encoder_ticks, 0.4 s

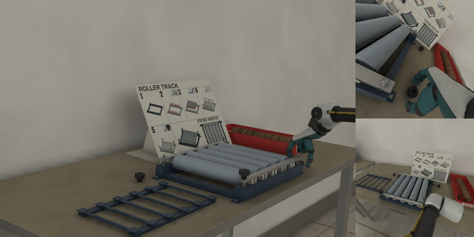R joints 15 52 56 55 -46 -7, 422 -683 25, 0 0 -100, 93 -37 0, 50, tips 16 15 124, 23 79 125, 6 79 125, -10 40 66, -21 39 59. Torso joints 428. Base. Camera 90 1221 532, 39 -90 -19, -91 -40 5
2219,2645,2681,2669,1524,1966,50,16,15,124,23,79,125,6,79,125,-10,40,66,-21,39,59,428,0,0,2048

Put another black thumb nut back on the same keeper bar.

2219,2645,2681,2669,1524,1967,35,15,21,124,23,71,125,6,70,125,-10,40,66,-21,40,58,428,0,0,2048
